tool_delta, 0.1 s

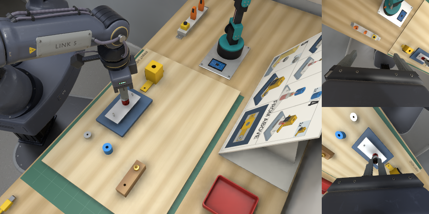R -117 599 444, 0 100 0, -29 0 96, 13. L 59 437 787, 0 100 0, -19 0 -98, 110. Base. Camera 1459, -2 84 55, 100 2 0

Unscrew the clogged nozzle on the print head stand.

R500499500500500445487 L500500500
